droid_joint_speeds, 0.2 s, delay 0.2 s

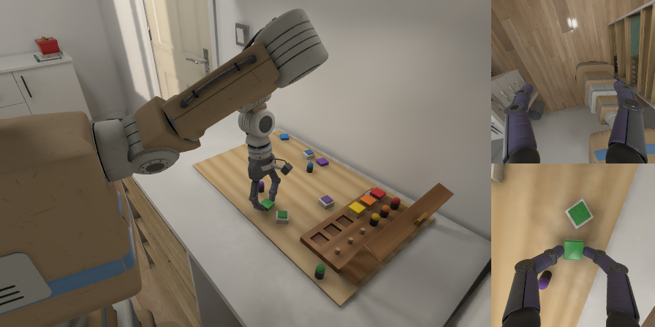R joints 33 131 -64 136 -59 6 -10, 62 -548 34, -16 -7 -98, -43 90 1, 27, tips 0 -22 146, 0 22 146. L joints 143 9 -146 68 -74 62 -139, 453 279 249, 0 0 -100, 0 -100 0, 126, tips 0 75 146, 0 -74 147. Torso joints 465. Base. Camera -452 -269 577, 75 -32 -58, -40 -92 -1

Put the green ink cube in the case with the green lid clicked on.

[0.00, 0.11, -0.02, -0.37, -0.09, 0.45, 0.53, 0.91, 0.000, 0.000, 0.000, 0.000, 0.000, 0.000, 0.00, -0.01, 0.00, -0.01, 0.00, 0.01, 0.00, 0.00, 0.000, 0.000, 0.000, 0.000, 0.000, 0.000, 0.000, 0.000, 0.000, 0.00]
